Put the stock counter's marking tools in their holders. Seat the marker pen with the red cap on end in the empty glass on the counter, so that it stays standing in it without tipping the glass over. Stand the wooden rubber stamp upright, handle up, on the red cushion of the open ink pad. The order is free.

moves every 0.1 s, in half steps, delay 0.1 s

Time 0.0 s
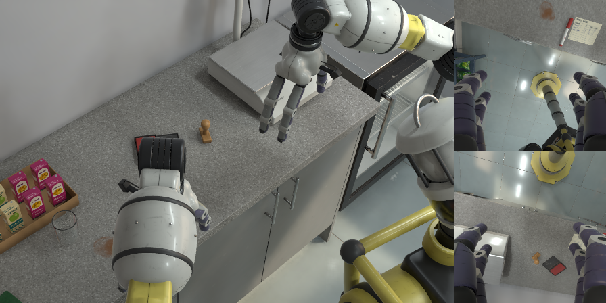C549 R566841591500600500446500416202t529383735i529616735m471616735r471384735e677797602 L483834461500600500554500584202t529617735i529383734m471383734r471617734e488769344

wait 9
Lt500499500i500501500m500501500r500499500
L499506508t500488500i500512500m500512500r500488500
L494516519500502500500t500488500i500512500m500512500r500488500
L483534542500504500500t500490500i500511500m500511500r500489500
L476548562500506500500t500494500i500511500m500511500r500489500
L472558574500508500500t500495500i500511500m500511500r500489500
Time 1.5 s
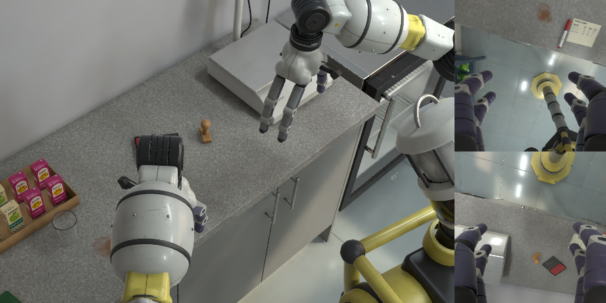C549 R566841591500600500446500416202t529383735i529616735m471616735r471384735e677797602 L480840469500600499556500583176t529602735i529400735m471400735r471600735e485767352

L470558578503508500500t500495500i500511500m500511500r500489500
L470558581503508500500t500493500i500511500m500511500r500489500
L471560587506508501500t500492500i500511500m500511500r500489500
L473566589506508501500t500492500i500511500m500511500r500489500
L471566587506510501500t500491500i500511500m500511500r500489500
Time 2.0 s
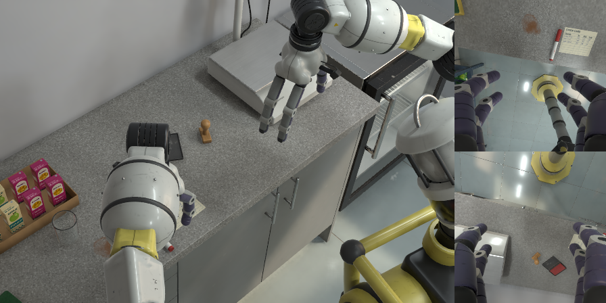C549 R566841591501600500446500416202t529383735i529616735m471616735r471384735e677797602 L473856490501600498562501578147t529590735i529418735m471418735r471582735e479762375

L472568584507510503500t500491500i500512500m500512500r500488500
L475568585507508503500t500491500i500512500m500512500r500488500
L474570590507508503500t500491500i500512500m500512500r500488500
L471566593507508503500t500490500i500512500m500512500r500488500
L468564589506508501500t500490500i500512500m500512500r500488500
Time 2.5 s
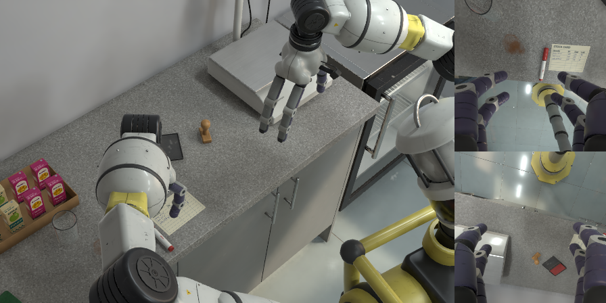C549 R566841591501600500446500416202t529383735i529616735m471616735r471384735e677797602 L466874514501600497569501573112t529575735i529437735m471437735r471563735e473763401

L470564588506508501500t500491500i500512500m500512500r500488500
L471568587507508503500t500489500i500512497m500512497r500488497
L476574579507508503500t500488499i500512489m500512489r500488489
L480582558507508503500t500488499i500511484m500511484r500489484e462560547
L485584538t500488499i500512481m500512481r500488481e446584517
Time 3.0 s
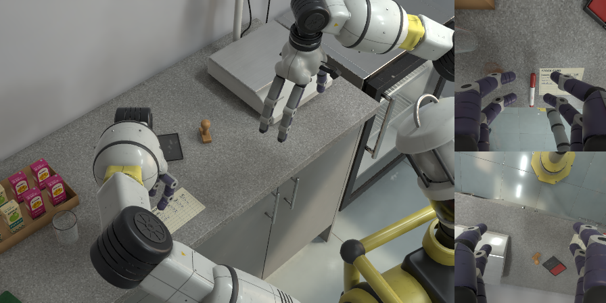C549 R566841591500600500446500416202t529383735i529616735m471616735r471384735e677797602 L460892534502600497574501567073t529556734i529458724m471458724r471542724e468772425

L488570518507502503500t500489492i500511487m500511487r500489487e456568500
L493544507t500489486i500503493m500503493r500497493e477534492
L501516502t500489481i500501498m500501498r500499498e491512487
Lt500488485i500503500m500503500r500497500
L499500498t500491492
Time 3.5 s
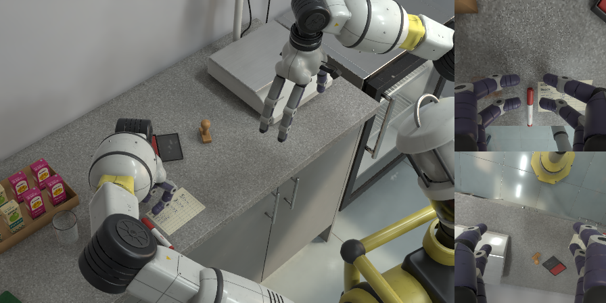C549 R566841591500600500446500416202t529383735i529616735m471616735r471384735e677797602 L459903537500600500575500566043t529535714i529467710m471467710r471533711e463781426

Lt500500503i500503499m500503499r500496499
Lt500499500i500511496m500511496r500489496
L500502500t500498498i500501500m500501500r500500501
L500516500i500497501m500497501r500503501
L502532499t500494499i500503502m500503502r500497502
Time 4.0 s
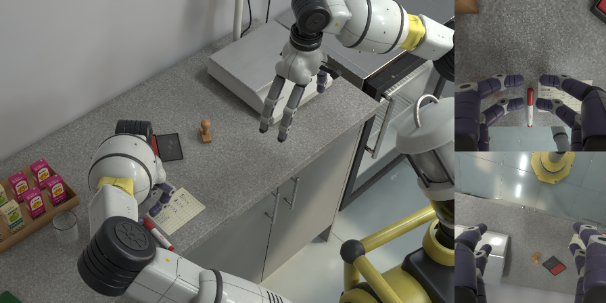C549 R566841591500600500446500416202t529383735i529616735m471616735r471384735e677797602 L459904537500600500575500566033t529531711i529472710m471472710r471528710e462782425

L503534500i500504501m500504501r500495500
L501528502t500494499i500505500m500505500r500495500
L501514502t500495500i500505500m500505500r500495500
Li500505500m500505500r500495500
Lt500497500i500505500m500505500r500495500
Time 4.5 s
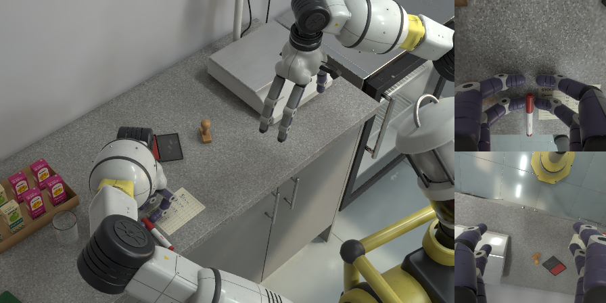C549 R566841591500600500446500416202t529383735i529616735m471616735r471384735e677797602 L459910537500600500575500566017t529522711i529479711m471479711r471521711e462783427

Lt500496500i500505500m500500499r500500499
Lt500496499i500505500m500499499r500501499
Lt500496500i500505500
Lt500496500i500505500
Lt500496500i500505500
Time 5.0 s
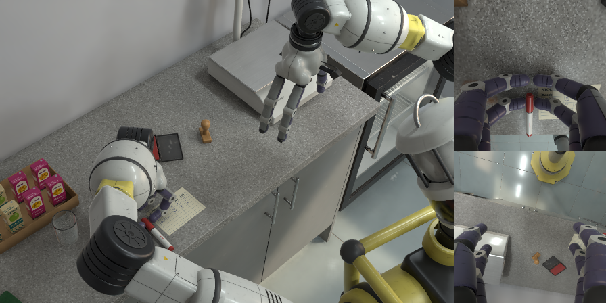C549 R566841591500600500446500416202t529383735i529616735m471616735r471384735e677797602 L459910537500600500575500566004t529516711i529487711m471478710r471521710e462783427

Lt500496500i500504500
Lt500496500
Lt500496500
Lt500501499
Lt500499498i500505497m500504498r500496498
Lt500497499i500502499m500504500r500496500
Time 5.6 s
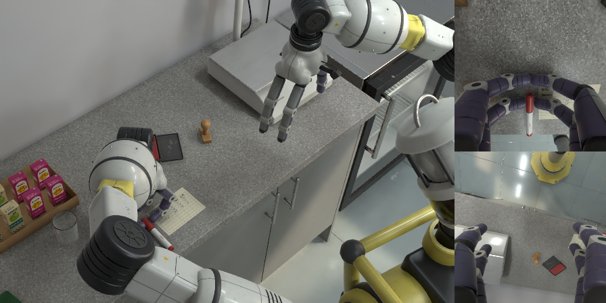C549 R566841591500600500446500416202t529383735i529616735m471616735r471384735e677797602 L459910537500600500575500566000t529513711i529490711m471478710r471521710e462783427

Lt500499500m500500501r500500501
Lt500498498i500505497m500504498r500496498
L499498498501500502500t500495496i500511494m500509495r500491495
L497476500507502503500t500493495i500514492m500512493r500488493
L494450499514506505500t500494496i500511493m500509495r500491495
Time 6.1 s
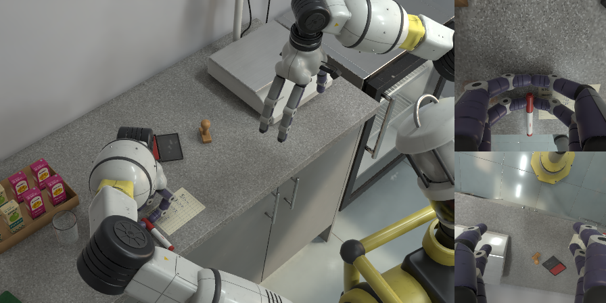C549 R566841591500600500446500416202t529383735i529616735m471616735r471384735e677797602 L459909537500600501575500566000t529512710i529492710m471481709r471519709e462782425

L488430497523510508500r500491495
L479424495531512512500t500494496i500511493m500510495r500490495
L470430489535514511500t500493496e484522371
L464440484534514510500
L457444482534514510500
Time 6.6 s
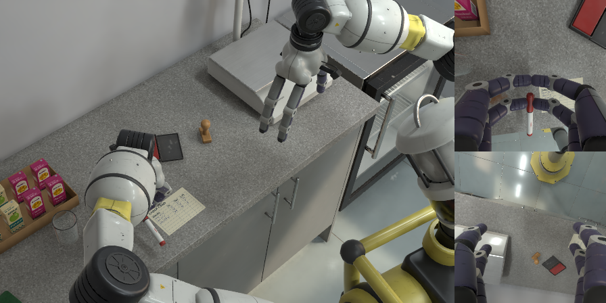C549 R566841591500600500446500416202t529383735i529616735m471616735r471384735e677797602 L454892537492596525582492557000t529512709i529492709m471482709r471518709e459784397

L456442483535514511500
L453442487535514511500
L453444489534514513500
L451446491534514513500
L453446487535514511500
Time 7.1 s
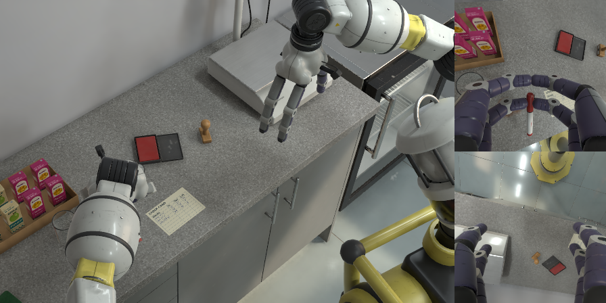C549 R566841591500600500446500416202t529383735i529616735m471616735r471384735e677797602 L442876535488583555590485542000t529512709i529492709m471482709r471518709e456804368

L453448487535514511500
L456450490535514511500
L457450494537514513500
L455448493537512513500
L453452489535512511500
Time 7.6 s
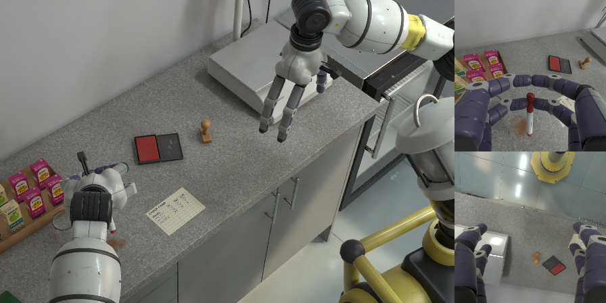C549 R566841591500600500446500416202t529383735i529616735m471616735r471384735e677797602 L430861533490560579596485524000t529512709i529492709m471482709r471518709e456835351

L452458488535514511500
L450464482537514513500
L452474475537514513500e523618474
L456486470538512512500e526618479
L455492468537512510500e527624490
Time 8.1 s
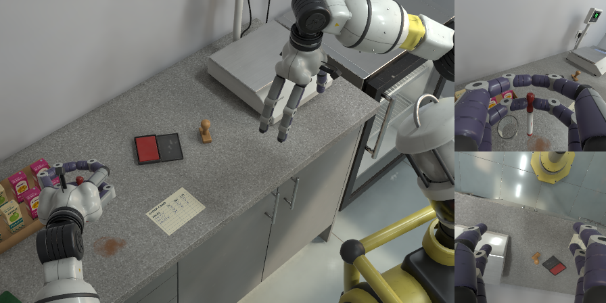C549 R566841591500600500446500416202t529383735i529616735m471616735r471384735e677797602 L419849530496533594599491507000t529512709i529492709m471482709r471518709e460862344

L458502469534512510500e526630506
L461496474534512510500e524622522
L474500481526510509500
L482500488516506506500
L489502495508502501500
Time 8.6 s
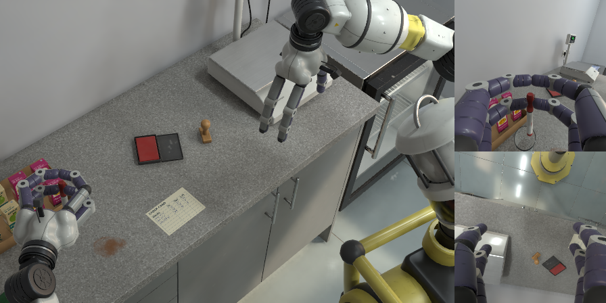C549 R566841591500600500446500416202t529383735i529616735m471616735r471384735e677797602 L410847523505507600600499495000t529512709i529492709m471482709r471518709e465888349

L494500495506502501500
hold
L497500500502500499500
hold
L500500500
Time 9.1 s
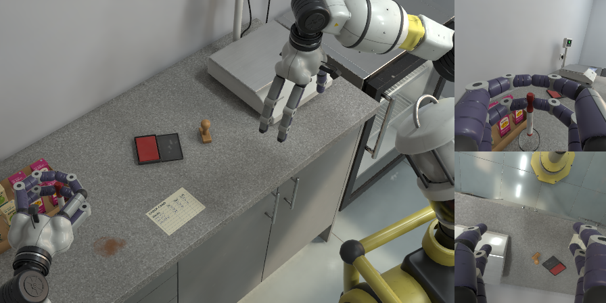C549 R566841591500600500446500416202t529383735i529616735m471616735r471384735e677797602 L409847523506503600600500494000t529512709i529492709m471482709r471518709e466892350

hold
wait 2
L496516498
L495534496501500502500
L495560494503500500500
L498572494
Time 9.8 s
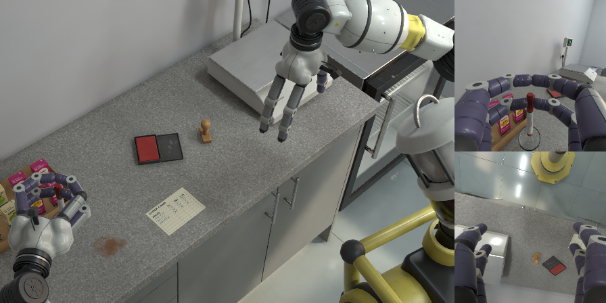C549 R566841591500600500446500416202t529383735i529616735m471616735r471384735e677797602 L409852522506503600600501494000t529512709i529492709m471482709r471518709e468897350

L498580497e527550503
L494572502
L498554504
L500536503
L500516500
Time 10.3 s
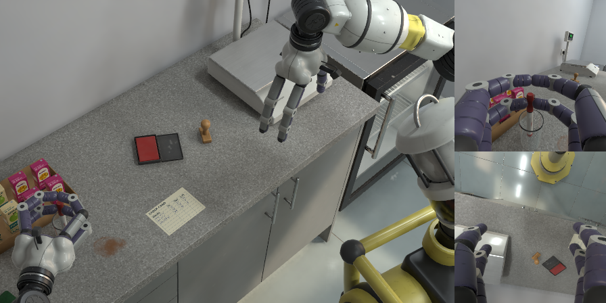C549 R566841591500600500446500416202t529383735i529616735m471616735r471384735e677797602 L408869522506502600600500494000t529512709i529492709m471482709r471518709e474908352

L502512499t500494496
L500508500t500500498i500502496m500503497r500497497
L500506500t500513503i500486500m500492500r500508500
Lt500518503i500480501m500485502r500515502
Lt500519503i500477503m500484503r500515503
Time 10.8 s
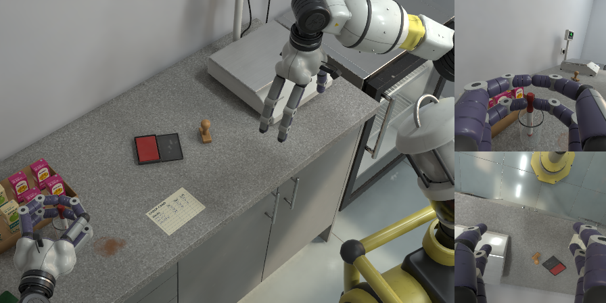C549 R566841591500600500446500416202t529383735i529616735m471616735r471384735e677797602 L408872522506502600600500494010t529520711i529485708m471479708r471522708e474909352

Lt500510501m500491502
Lt500504500
Lt500500499
Lt500500498
hold
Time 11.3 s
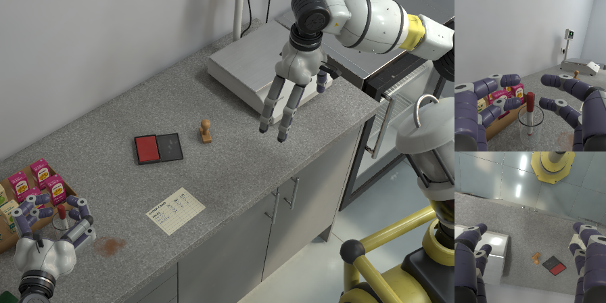C549 R566841591500600500446500416202t529383735i529616735m471616735r471384735e677797602 L408872522506502600600500494042t529534710i529466711m471467711r471534711e474908352

hold
L499490491t500502500i500498500m500498500r500502500
L499474481
L499450468m500498500
L504432465498502501500
L527434490492506503500
L553448529486510505500e462418488
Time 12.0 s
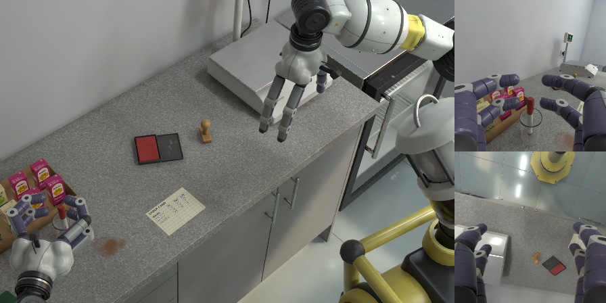C549 R566841591500600500446500416202t529383735i529616735m471616735r471384735e677797602 L408861515506503600600500494046t529536710i529464711m471464711r471535711e473902348

L571472565483514507500e453408499
L573494578484514509500e452408512
L567506575486514508500e455416520
L558506567487512507500e460420524
L547506555489512505500e466424522
